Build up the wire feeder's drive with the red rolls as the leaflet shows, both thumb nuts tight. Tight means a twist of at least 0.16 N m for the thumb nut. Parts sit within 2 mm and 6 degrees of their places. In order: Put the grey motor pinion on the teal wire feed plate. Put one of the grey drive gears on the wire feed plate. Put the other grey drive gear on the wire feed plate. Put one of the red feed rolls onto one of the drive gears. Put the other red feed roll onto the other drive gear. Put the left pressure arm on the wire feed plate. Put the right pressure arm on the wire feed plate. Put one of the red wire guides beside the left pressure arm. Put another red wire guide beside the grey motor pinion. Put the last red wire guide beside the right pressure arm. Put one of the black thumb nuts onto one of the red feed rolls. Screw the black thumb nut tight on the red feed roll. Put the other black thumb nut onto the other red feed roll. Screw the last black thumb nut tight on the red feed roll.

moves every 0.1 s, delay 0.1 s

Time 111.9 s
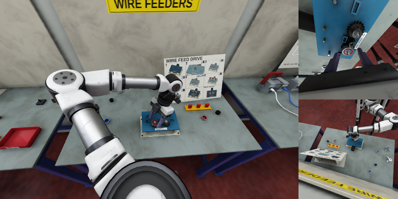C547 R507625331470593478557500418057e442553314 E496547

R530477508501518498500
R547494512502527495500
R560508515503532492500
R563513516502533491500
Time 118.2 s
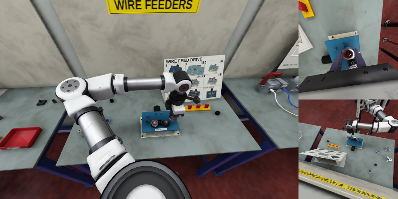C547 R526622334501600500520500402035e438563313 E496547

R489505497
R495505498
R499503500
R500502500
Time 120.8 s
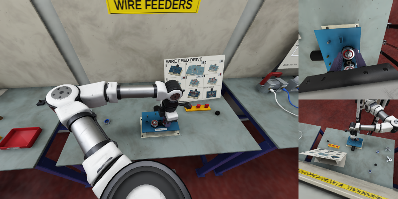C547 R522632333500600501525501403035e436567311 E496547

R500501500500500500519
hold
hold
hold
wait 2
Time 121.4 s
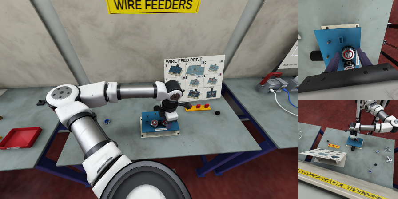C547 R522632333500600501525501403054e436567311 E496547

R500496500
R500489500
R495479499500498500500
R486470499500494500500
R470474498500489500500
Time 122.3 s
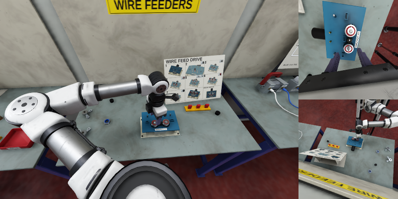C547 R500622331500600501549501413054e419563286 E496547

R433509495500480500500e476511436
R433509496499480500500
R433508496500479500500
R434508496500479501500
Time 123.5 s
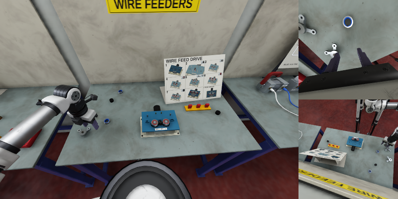C547 R419632324501600500598499481054e410572235 E496547

R474514499500492500500e500506497
R487513500500496500500e500505498
R495510500e500504498
R499505500e500503500
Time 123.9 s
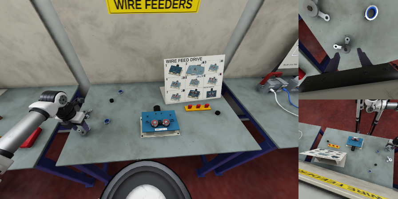C547 R409636324501600500600499492054e410573234 E496547

hold
hold
hold
hold
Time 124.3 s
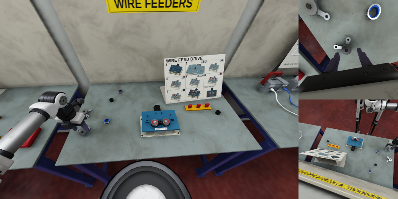C547 R409637324501600500600499492054e410573234 E496547

hold
R498506500
R496511500500500501500
R495515500
R496515500
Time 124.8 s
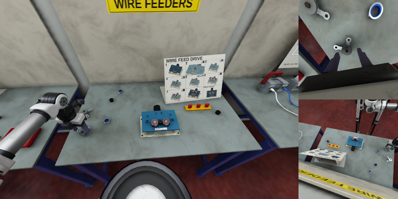C547 R408640324500600500600500492054e410575235 E496547

R498513500
R499510500
R500506500
R500503500
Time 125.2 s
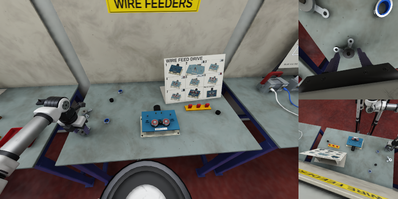C547 R407645324500600500600500492054e410577235 E496547

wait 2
R500500500500500500460
R500500500500500500460
R500500500500500500460
hold
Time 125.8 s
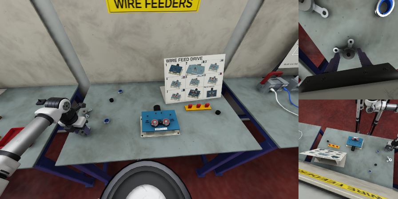C547 R407645324500600500600500492052e410577235 E496547

R500500500500500500460
R500500500500500500490
R500500500500500500490
R500500500500500500490
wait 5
R500493500
R502484500
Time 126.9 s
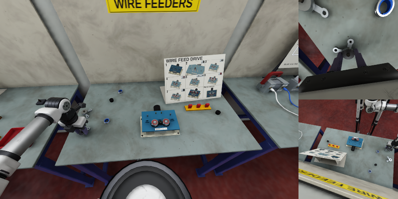C547 R407645324500600500600500492036e410577235 E496547

R513475502
R527472504500499500500
R545476507500498500500
R558482509500497500500
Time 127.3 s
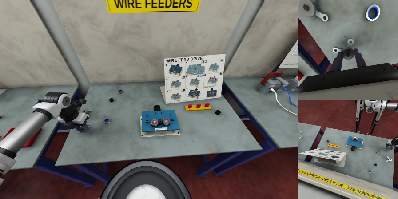C547 R414635325499600500600501493036e410571236 E496547

R566487511500497500500
R566487511500497500500e499493530
R566487511500497499500e499495533
R566487510500497499500
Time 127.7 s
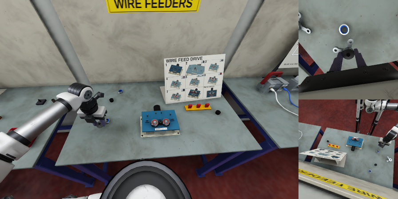C547 R440630330499600500600501497036e409567248 E496547

R566487510500497500500
R566487511500497500500
R566487511500497499500
R565487511500497499500
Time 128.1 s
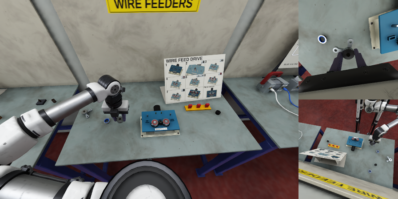C547 R468624335499600500600501501036e412562268 E496547

R565487511500497500500
R564487511500497500500
R558492509501497499500e527493551
R548497508501497499500
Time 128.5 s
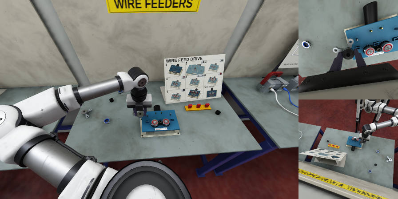C547 R494619339499600500600501506036e422557291 E496547

R532505505
R519511503
R508512501
R503508501
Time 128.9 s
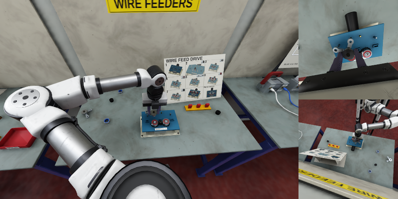C547 R507622341500600501600500508036e428558299 E496547

hold
R499501500
R499500500
hold
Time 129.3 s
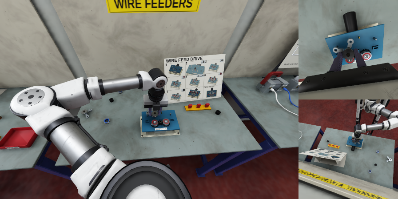C547 R507624341500600501600500508036e427559299 E496547

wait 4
R499501500500499500500
R499502500
R499504500
R500505500
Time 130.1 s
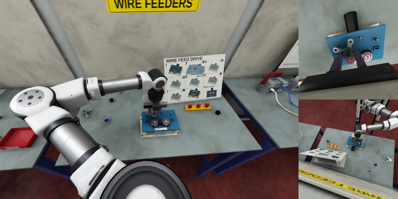C547 R507625341500600501600500509036e427559299 E496547

R500506500
R500506499
R500506499
R500505500
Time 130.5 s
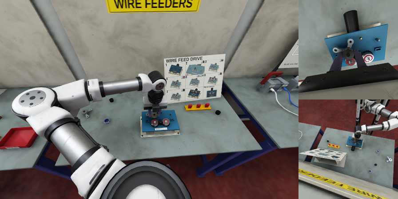C547 R506627341500600501600500509036e427560300 E496547

R500505500
R500505500
R500506500
R500504500
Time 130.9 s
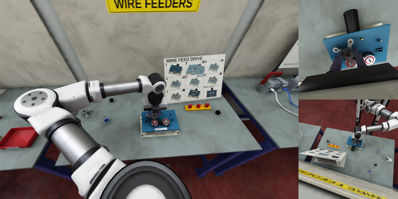C547 R506630341500600501600500509036e427561300 E496547

R500502500
R500500500
hold
hold
hold
hold
hold
R500500500500500500518
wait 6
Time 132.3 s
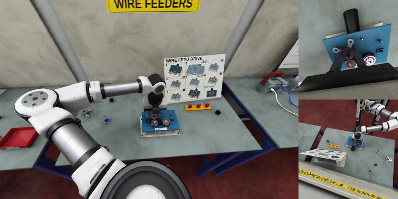C547 R506630341500600501600500509047e427561300 E496547

hold
R500498500
R500491500
R497483501500501500500
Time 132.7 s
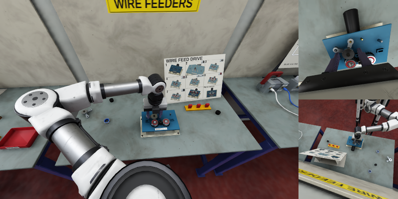C547 R507629341500600501600500509054e427561300 E496547

R490473502500504500500
R478471504500509500500
R458483508499515500500
R443499511499520500500
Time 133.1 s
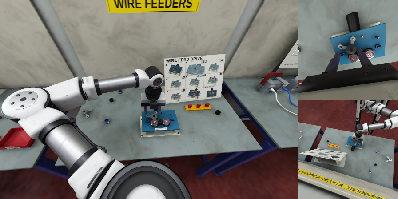C547 R500619342500600501600500500054e423558292 E496547

R435507512500522500500
R435508511500522500500
R435508511500522500500
R435509512500522500500
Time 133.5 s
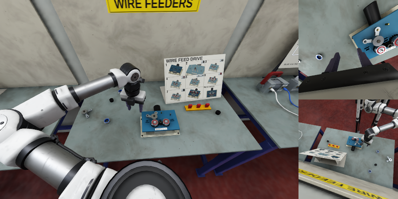C547 R474621347500600500595500470054e415564277 E496547

R435508512500522501500
R435508512500523501500e493513480
R435508512500523501500
R435508512500522500500
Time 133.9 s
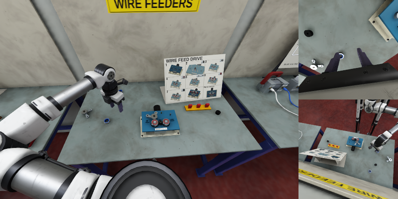C547 R447625351500600500581500442054e412569268 E496547

R435508512500522500500
R435508512500522501500
R435508512501522501500
R438508512501522501500
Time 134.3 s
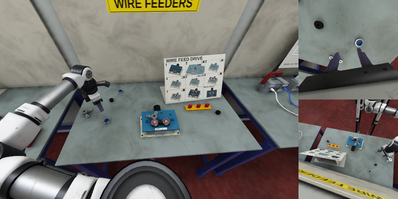C547 R420628355500600499559499420054e411572267 E496547

R445509511500519501500
R457511509500515501500
R472513507500510501500
R484513504501506501500
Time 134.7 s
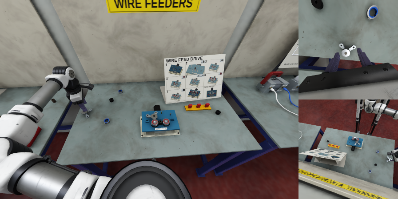C547 R399632359500600499538499408054e412574271 E496547

R493510503
R497507501500501500500
hold
R501501500
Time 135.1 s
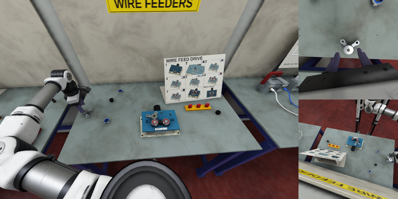C547 R396636359500600499534499406054e412576272 E496547

R501500500
hold
hold
R499506500
R497512500
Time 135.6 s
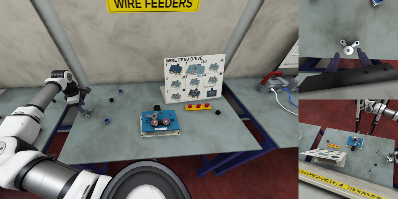C547 R396636359500600499534499406054e412576271 E496547

R497517500501500500500
R498518499
R499515499
R499510500
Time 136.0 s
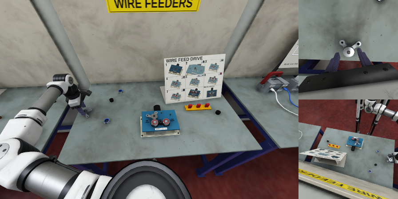C547 R395643359500600500534500406054e412580271 E496547

R499506500
hold
R500501500
hold
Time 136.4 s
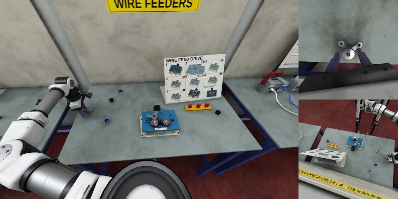C547 R395645359500600500535500406054e412580271 E496547

hold
R500500500500501500460
R500500500500501500460
R500500500500500500460
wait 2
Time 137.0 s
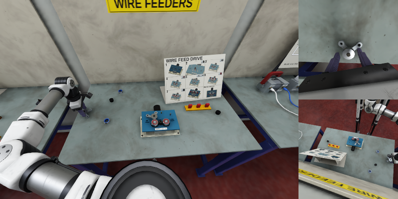C547 R395646359500600500534500406047e412580271 E496547

R500500500500500500460
hold
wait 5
R500493500
R502485499500499500500
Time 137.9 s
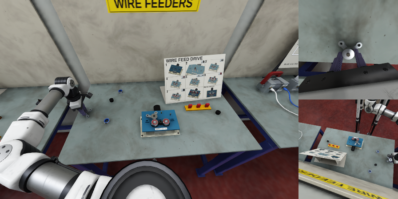C547 R395645359500600500534500406036e412580271 E496547

R513476498500495500500
R526472496500491500500
R544477494500486500500
R558485491500483500500e498493491
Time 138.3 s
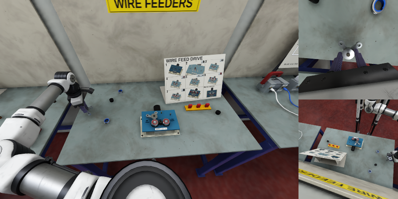C547 R405635358499600501545501411036e411575268 E496547

R566489490500481500500e499496494
R566489490500480499500e500496499
R566489490500480499500e501495504
R567489490500481499500
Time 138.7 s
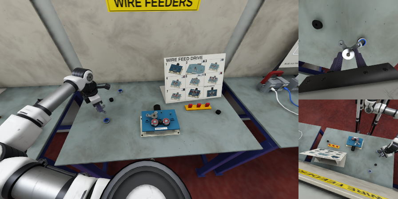C547 R432630354499600501568501427036e411572267 E496547

R567490490500481499500
R566490490499481499500
R566490490499481499500
R566489491500481499500
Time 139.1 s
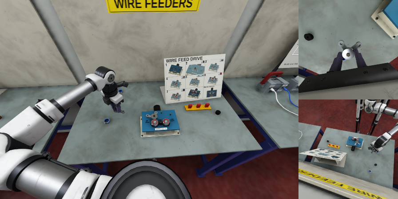C547 R459626350499600500585501447036e413569273 E496547

R566489491500481499500
R566489490500480499500
R566489490500480500500e519490539
R566489491500481500500
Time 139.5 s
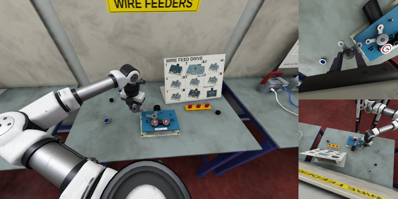C547 R486622347500600501596500473036e419564287 E496547

R565490491500481500500
R564490491500481499500
R557494492500483499500
R548499493500486499500
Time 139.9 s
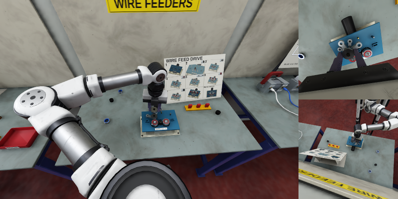C547 R512618343500600500600500498036e431558304 E496547

R532507495500490500500
R518512497500494500500
R507512499
R502508500
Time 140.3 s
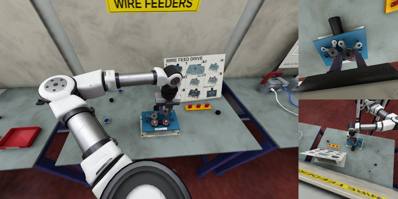C547 R522622342500600500600500508036e438558311 E496547

hold
R500501500
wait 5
R500500500500499500500
hold
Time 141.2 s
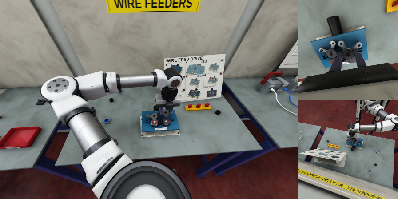C547 R522623342500600500600500508036e438559311 E496547

R500502501501499499500
R500504501
R500505500500499500500
R500505499
